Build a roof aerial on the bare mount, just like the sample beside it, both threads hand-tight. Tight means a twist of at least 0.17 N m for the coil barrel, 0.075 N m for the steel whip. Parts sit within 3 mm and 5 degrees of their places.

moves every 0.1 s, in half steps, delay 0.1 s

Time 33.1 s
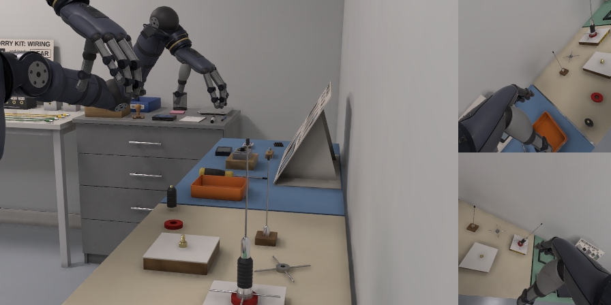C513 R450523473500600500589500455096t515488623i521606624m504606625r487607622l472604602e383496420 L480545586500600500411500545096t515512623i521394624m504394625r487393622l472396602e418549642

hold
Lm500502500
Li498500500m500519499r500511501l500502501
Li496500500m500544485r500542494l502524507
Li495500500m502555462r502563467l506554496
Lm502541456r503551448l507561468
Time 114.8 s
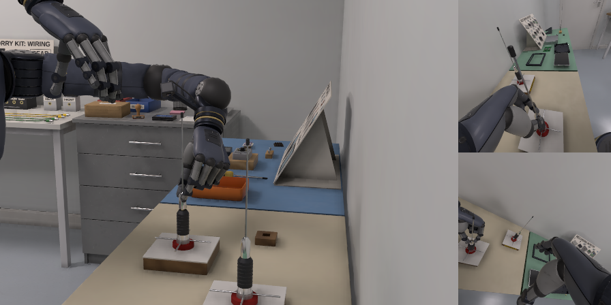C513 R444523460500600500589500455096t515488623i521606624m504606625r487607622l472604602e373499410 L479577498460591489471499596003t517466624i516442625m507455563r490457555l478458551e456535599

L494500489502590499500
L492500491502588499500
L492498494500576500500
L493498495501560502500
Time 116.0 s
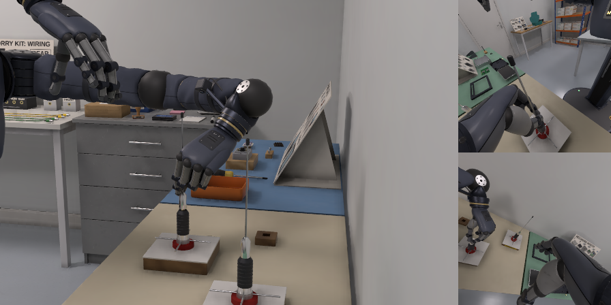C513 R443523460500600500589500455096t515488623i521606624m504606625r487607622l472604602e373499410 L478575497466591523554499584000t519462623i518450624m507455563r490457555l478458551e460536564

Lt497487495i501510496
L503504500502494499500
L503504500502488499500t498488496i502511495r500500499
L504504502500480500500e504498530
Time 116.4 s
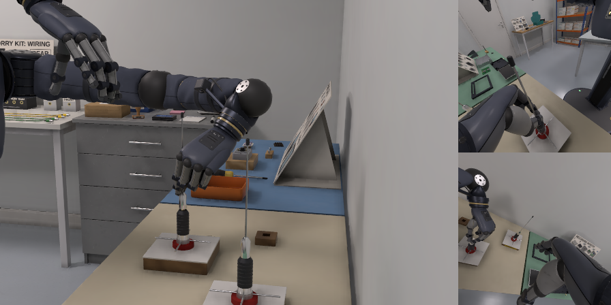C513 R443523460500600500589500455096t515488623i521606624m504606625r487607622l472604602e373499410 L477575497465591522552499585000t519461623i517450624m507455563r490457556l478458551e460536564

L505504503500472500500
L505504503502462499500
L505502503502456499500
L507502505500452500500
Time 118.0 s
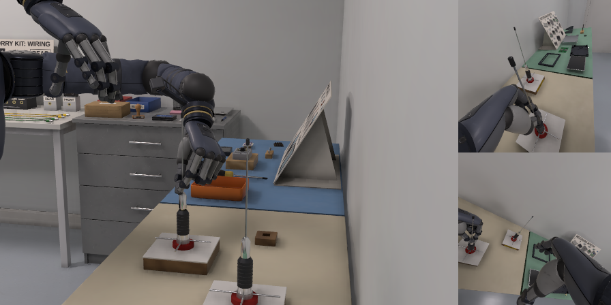C513 R444523460500600500589500455096t515488623i521606624m504606625r487607622l472604602e373499410 L478574497465591476442499582000t517459623i520452624m507456571r490460562l479461556e454532604

Lm500500497l500500498
Lt498505502i499495503m500500503r500500502l500501502
Lt497502501i499498501m500500506r500500505l500501505
Lt498496499i501503498m500500503r500500503l500500503
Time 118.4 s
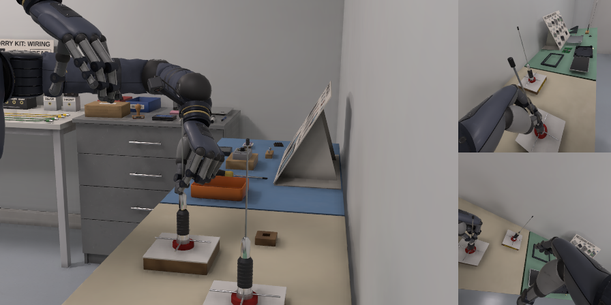C513 R443523459500600500589500455096t515488623i521606624m504606625r487607622l472604602e373499410 L478574497466590475440499580000t518459623i517451625m507457570r490460562l479461556e454532605

Lt500486495i503513494m500500497r500499498l500499498
Lt500485494i502512494m500500497r500500497l501500497
Lt500481493i501514493m500500497r500500497l501499498
Lt499481494i500515493m500500497r500500497l500499498
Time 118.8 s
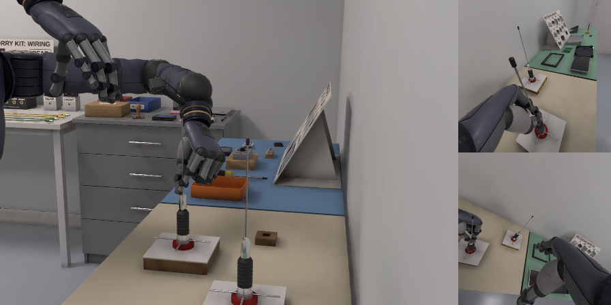C513 R444523459500600500589500455096t515488623i521606624m504606625r487607622l472604602e373499410 L478574497465590475440499580000t518458623i518454624m507456570r490459562l479460556e454532605

L507504505503500500500l500500498
L504508502504500502500t498484494m500500497r500499497l500500498
L503512500m500500497r500499497l500499498
L503512503m500500497l500499498
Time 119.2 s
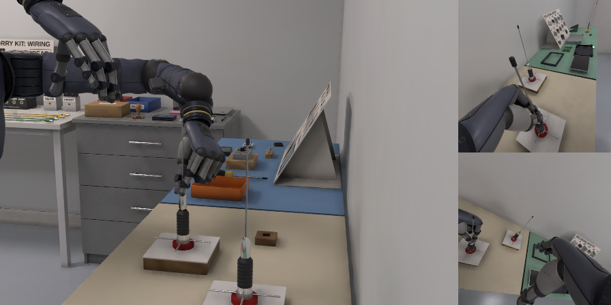C513 R443523460500600500589500455096t515488623i521606624m504606625r487607622l472604602e373499410 L478574498465591476440498580000t520458624i517449626m507456566r490459558l479460553e454532605

L503512503m500499498r499499498
L503514503m500499498l500499499
Lm500499499r499499499
L503514503
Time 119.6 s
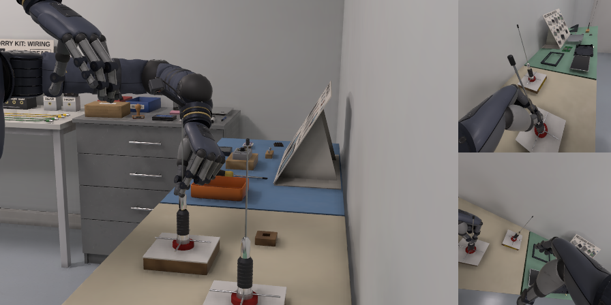C513 R443523460500600500589500455096t515488623i521606624m504606625r487607622l472604602e373499410 L478575497465591476440498580000t520458624i518449626m507455563r490458556l478458551e454532604

L503514503501514502500
L504514502503532500500r500499500
L504514502503556500500
L503514500503580500500e522516430
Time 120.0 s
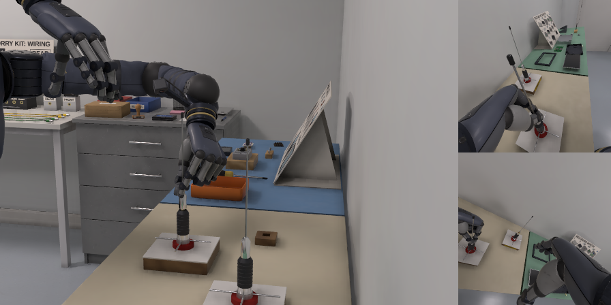C513 R443523460500600500589500455096t515488623i521606624m504606625r487607622l472604602e373499410 L478575497462591482453498588000t520458624i518449626m507455563r490457556l478458551e455533602

L502514499503592500500
L502512499503594500500
L500512500503594500500
L500512500502594499500
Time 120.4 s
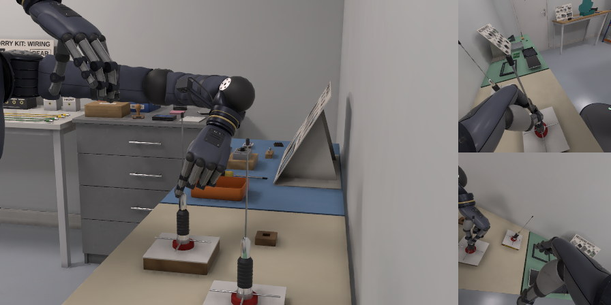C513 R443523460500600500589500455096t515488623i521606624m504606625r487607622l472604602e373499410 L477575497459591510518497598000t521457624i518449626m507455563r490457556l478458551e459536584

L500512500503582500500
L500510500503564500500
L501506502503538500500
L503502503e496490480
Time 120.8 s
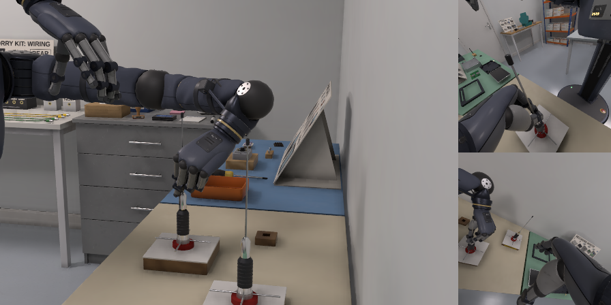C513 R443523460500600500589500455096t515488623i521606624m504606625r487607622l472604602e373499410 L477575498470591529566498575000t521458624i518449626m507455563r490457556l478458551e459535559

Le500490497
L503502503
hold
hold
